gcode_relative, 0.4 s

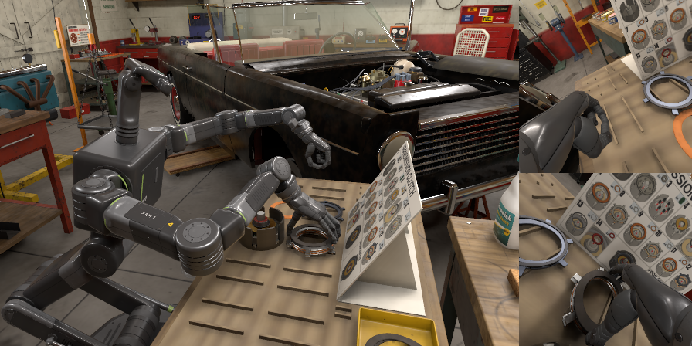R 621 -84 48, 1 -2 -100, 100 -6 1, 96, tips 15 -17 120, 21 113 120, 4 114 120, -12 109 121, -28 107 101. L 649 279 94, -4 -24 -97, -99 16 0, 0, tips 17 -41 106, 20 -50 107, 7 -44 68, -10 -42 60, -22 -41 54. Base. Camera 589 -1014 642, -11 91 -40, 99 11 -3

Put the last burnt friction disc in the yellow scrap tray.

T1 G91 G1 X-0.3 Y-1.6 Z0.0
T1 M100 (thumb) 1.5 -0.5 -0.4
T1 M100 (middle) 0.0 -1.3 0.8
